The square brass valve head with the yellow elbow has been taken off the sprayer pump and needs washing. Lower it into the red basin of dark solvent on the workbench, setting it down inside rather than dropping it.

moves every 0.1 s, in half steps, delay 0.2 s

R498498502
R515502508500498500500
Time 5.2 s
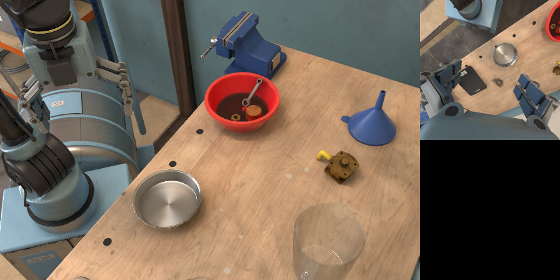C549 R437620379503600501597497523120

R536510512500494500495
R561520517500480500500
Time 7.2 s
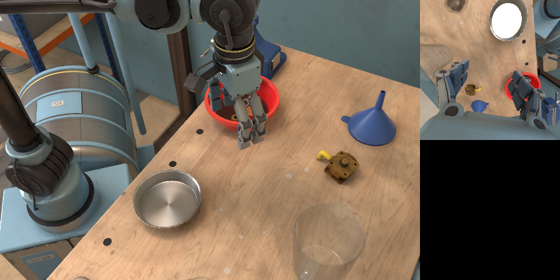C549 R499645391497600502445497583098

R567522516500434498500
R568522518500432500500
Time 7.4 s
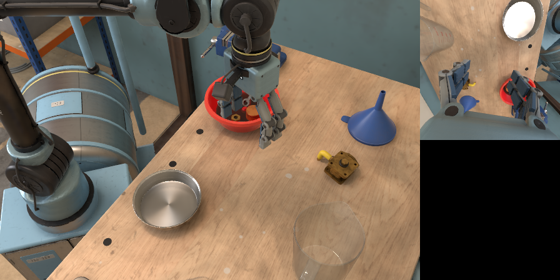C549 R506647392497600502427496568093

R565524516500432500500
R567522516500432500500
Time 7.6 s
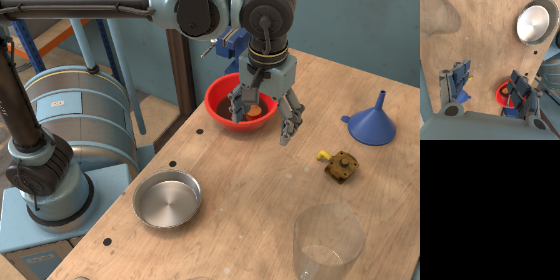C549 R513650393497600501413496549093

R567520516500432498500
R567520516500434498500
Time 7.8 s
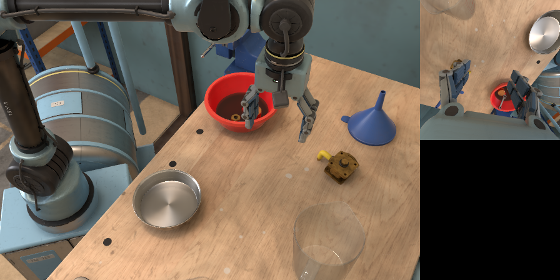C549 R520652394496600500404496526093

R565522516500434498500
R565526516500432500500
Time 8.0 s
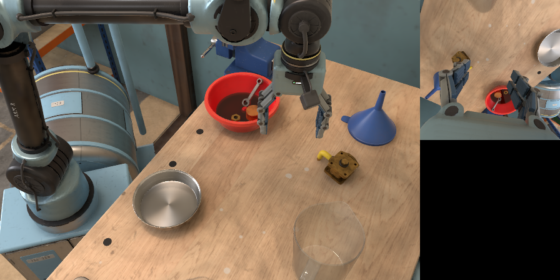C549 R527654395497600499400497503093

R563528514500432500500
R565534516502432500500
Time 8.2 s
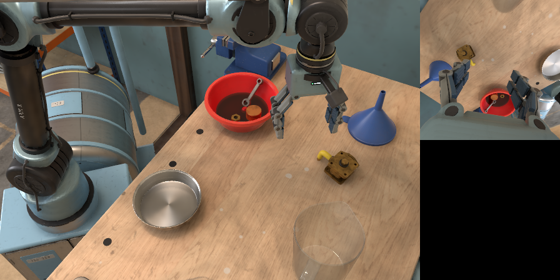C549 R535657396497600498402496479093

R570540517502434498500
R574556519500442498500
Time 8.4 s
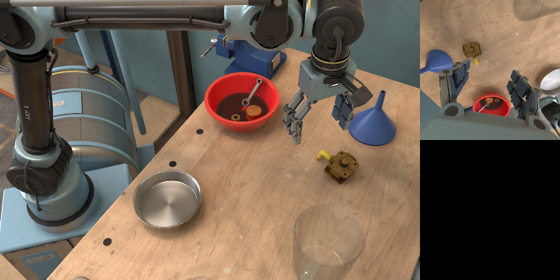C549 R542660398497600498410496456093

R574574519500456498500
R557578515500474500500
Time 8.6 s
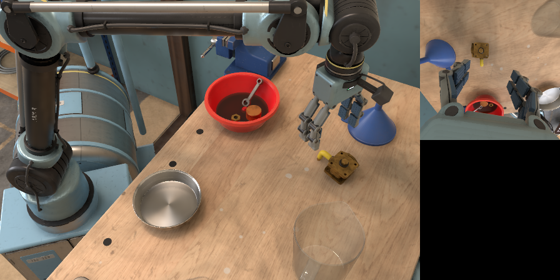C549 R550666400498600498422497438093

R532568509
R511542506
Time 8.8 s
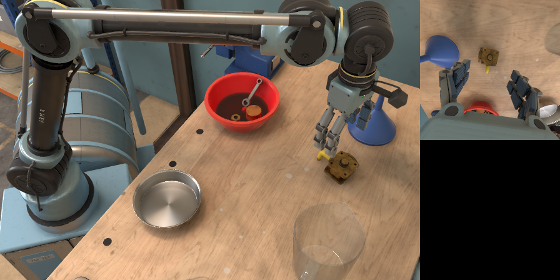C549 R557674401498600497429497429093

R505520503
hold
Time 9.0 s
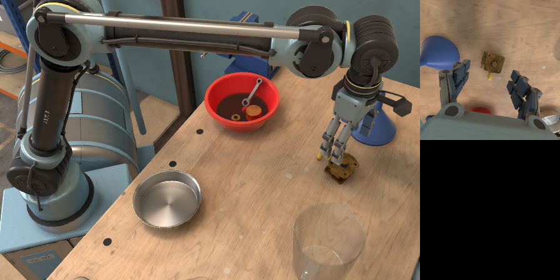C549 R558680402498600497430497429093

hold
R498496502
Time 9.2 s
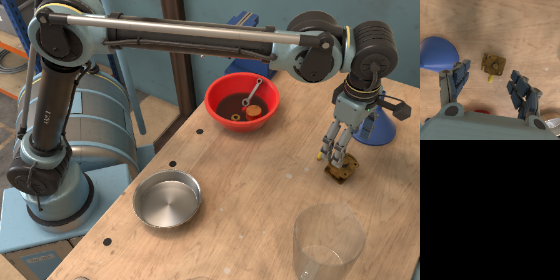C549 R559680402498600497430497429093

hold
hold
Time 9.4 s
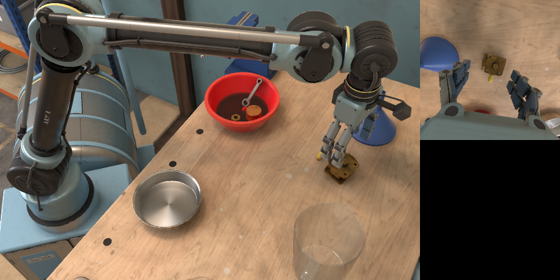C549 R558680402498600498430497429093

R499496504
hold
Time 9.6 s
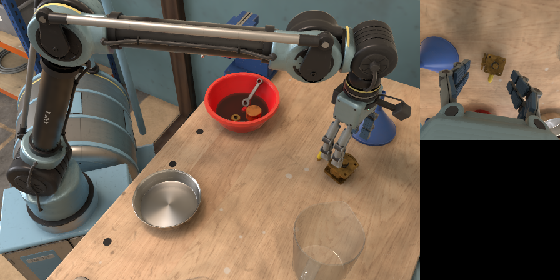C549 R558680402498600498430497429093

hold
hold
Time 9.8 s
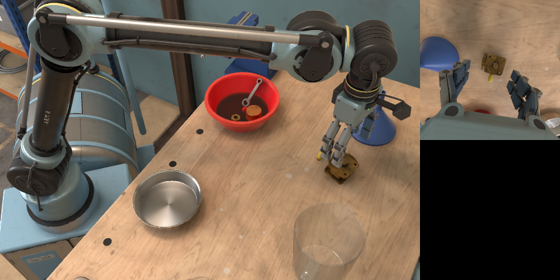C549 R558680402498600498429497429093

R497514494
R494534489500502500500
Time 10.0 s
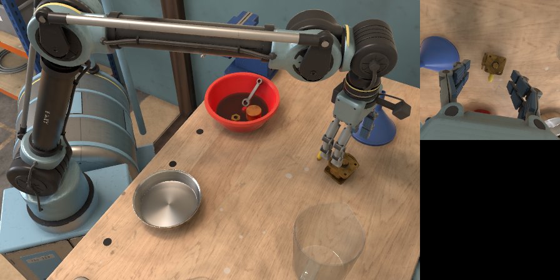C549 R558680402498600498429497429093

R496552486
R497556492500502500500
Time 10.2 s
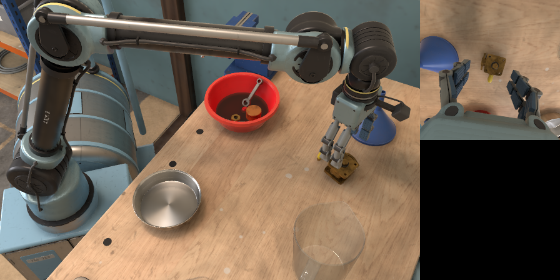C549 R558683401498600498429497429093

R499552494
R498538498
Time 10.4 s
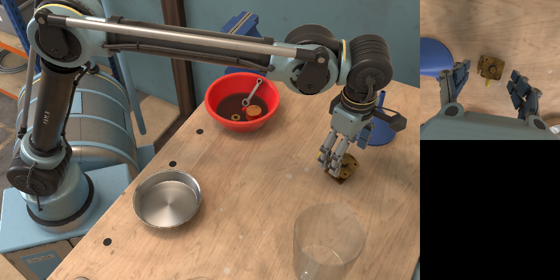C549 R558689400498600498429497430093

R500520500
R500506502
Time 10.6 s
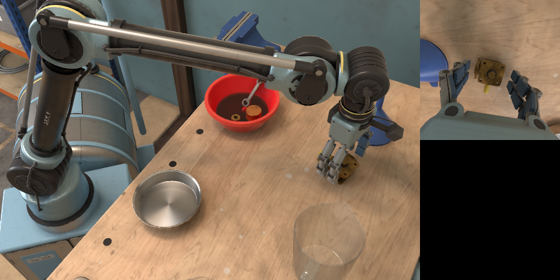C549 R557694399498600498429497430093

R500500502
R498498502500500500460
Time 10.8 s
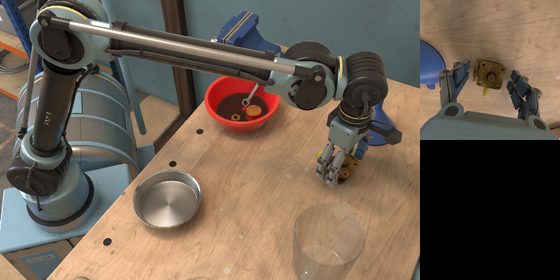C549 R557695399498600498429497430093

R498498502500500500460
R500498502500500500460
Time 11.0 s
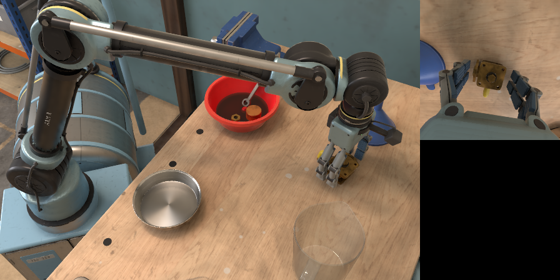C549 R557695399498600498429497430093

hold
hold
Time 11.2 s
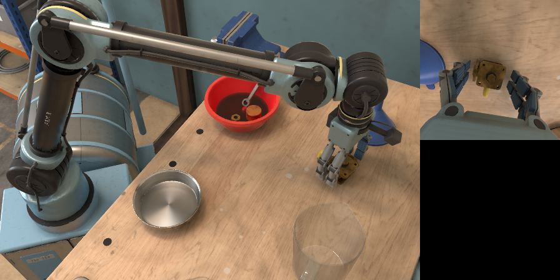C549 R557695399498600498429497430093

hold
hold
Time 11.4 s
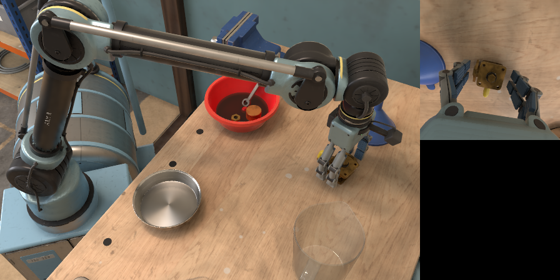C549 R557695399498600498429497430093

R498498502498500500460
R498500502498500500460
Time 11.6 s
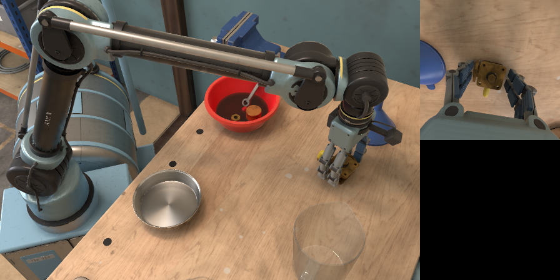C549 R557694399498600498429497430062

R500500502500500500490
R500500502500500500490
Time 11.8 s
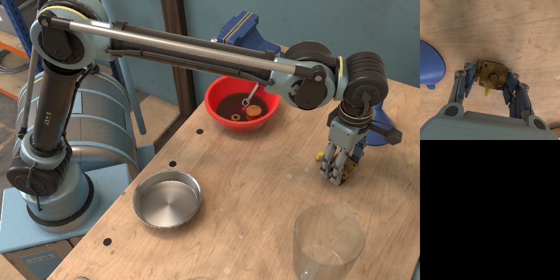C549 R557694399498600497429497430062

R500500502500500500490
hold
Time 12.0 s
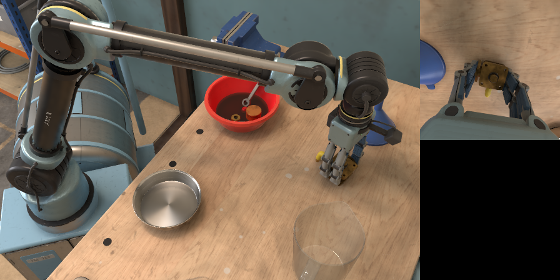C549 R557694399498600498429497430062

hold
hold
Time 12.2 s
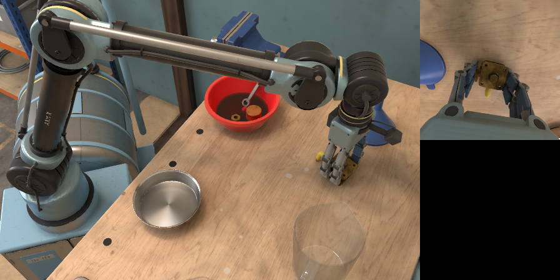C549 R557694399498600498429497430062

hold
R499478504
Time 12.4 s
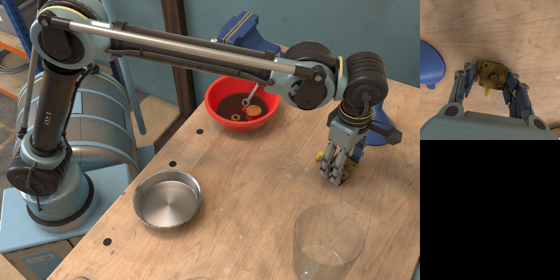C549 R557694399498600498429497430062

R497450505500502500500
R492414503500510498500
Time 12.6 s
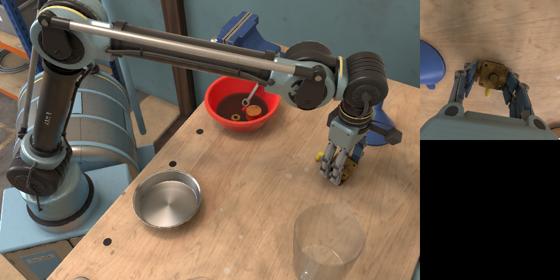C549 R557693399498600498429497430062

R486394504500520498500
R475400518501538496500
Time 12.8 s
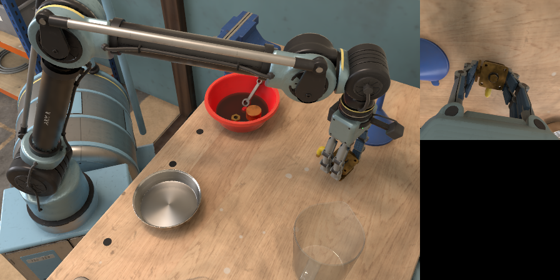C549 R557686399498600498427497432062

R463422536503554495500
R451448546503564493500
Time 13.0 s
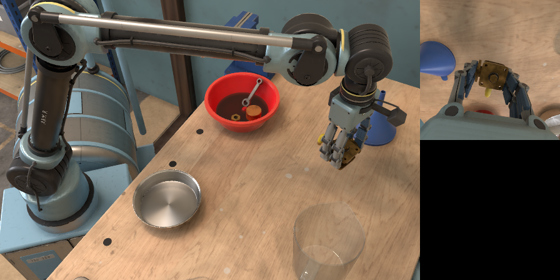C549 R554675400499600498419498441062

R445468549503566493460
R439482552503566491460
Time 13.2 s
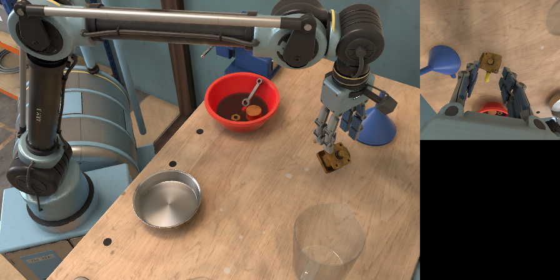C549 R549669404501600500408501460052

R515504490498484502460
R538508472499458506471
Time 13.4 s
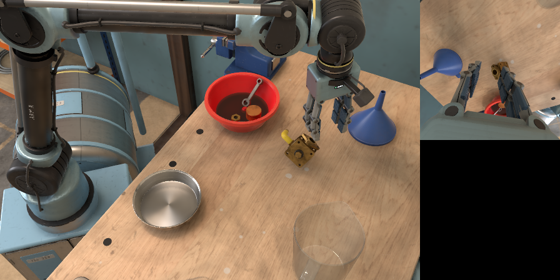C549 R542668409504600500402504483028

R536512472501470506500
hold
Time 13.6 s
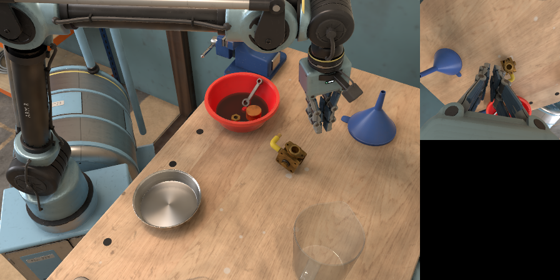C549 R549670404501600500406501466000

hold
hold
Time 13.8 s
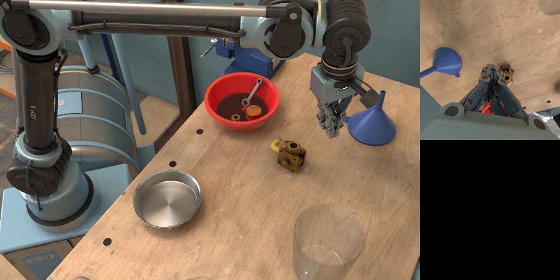C549 R547669405501600500406501465000

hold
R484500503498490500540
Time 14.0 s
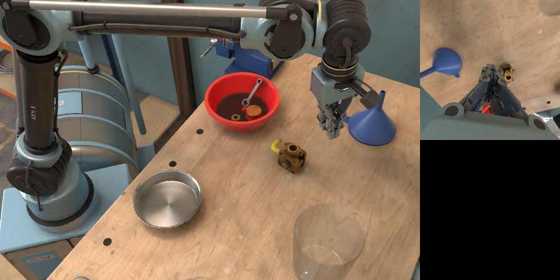C549 R547669405501600500406501465000

R464502506498478500540
R445504509498464502540
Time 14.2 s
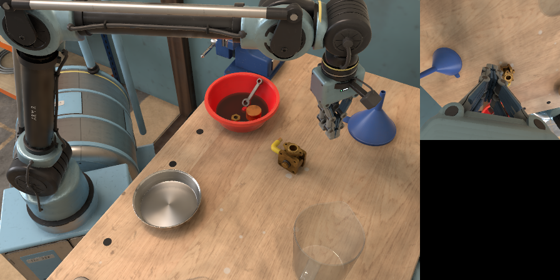C549 R547669405501600500407501463000

R439508510499452504540
R437514510497446505540
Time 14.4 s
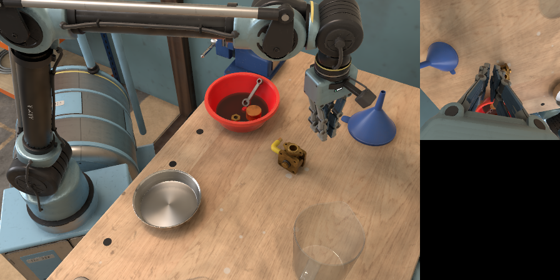C549 R542669405501600499412501452031

R443518509497448505524
R460522506498464502500
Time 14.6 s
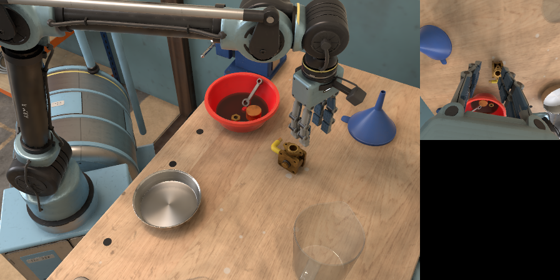C549 R536671406500600498423499437061

R478522503498484502500
R490520504
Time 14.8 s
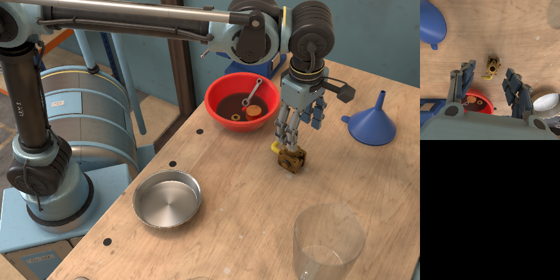C549 R531673407499600497433498426072

R494514503
R498508500500500500500
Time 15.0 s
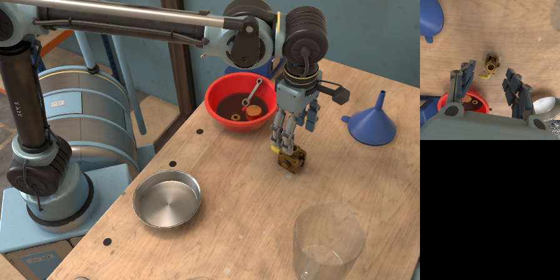C549 R530675407499600497434497425072

hold
hold
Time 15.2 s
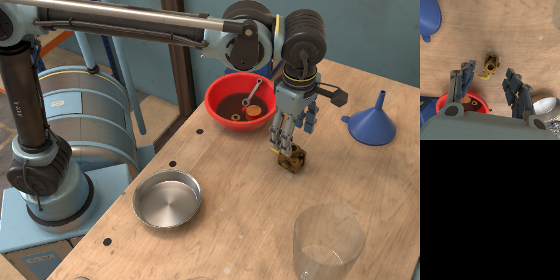C549 R530677407499600497434497425072

hold
hold
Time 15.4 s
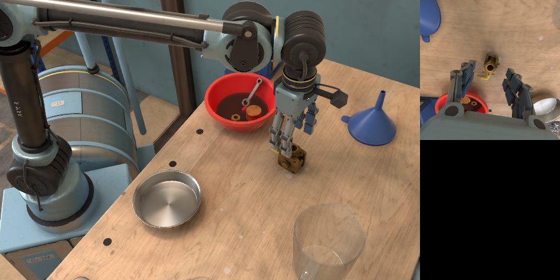C549 R530677407499600497434497425072

hold
R501500504
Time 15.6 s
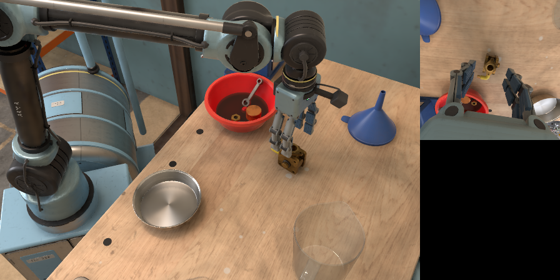C549 R530677407499600497434497425072

hold
R501500504
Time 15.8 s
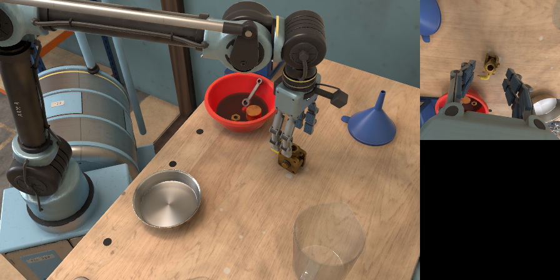C549 R530677407499600497434497425072

hold
hold
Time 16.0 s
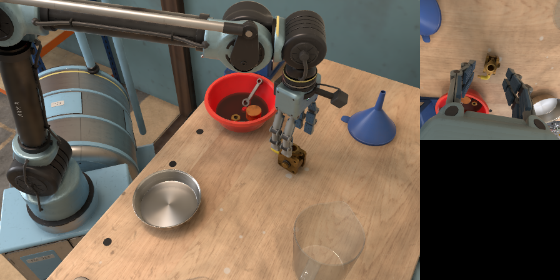C549 R530677407499600497434497425072

R500514502
R502530502
